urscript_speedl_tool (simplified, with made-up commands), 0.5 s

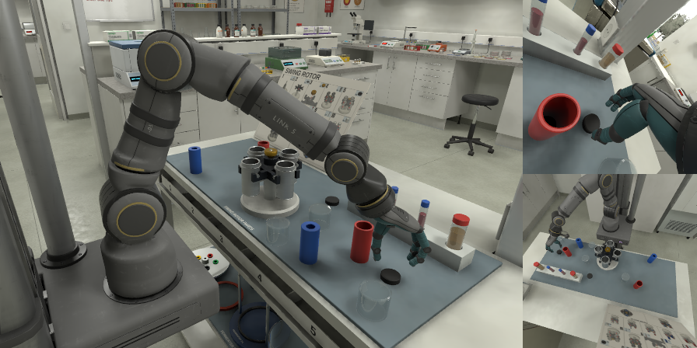R 244 401 525, 0 100 0, 99 0 -10, 47, tips 12 10 105, 18 69 106, 4 69 105. Base. Camera 462, 0 42 91, 100 -1 0

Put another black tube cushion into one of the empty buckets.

speedl(in_tool([-0.001, 0.001, 0.051, -0.01, 0.01, 0.02]), a=5)
rq_move(107)
set_thumb([0.000, 0.000, 0.000])
set_index([0.000, 0.000, 0.000])
set_middle([0.000, 0.000, 0.000])
set_base([0.000, 0.000, 0.000])
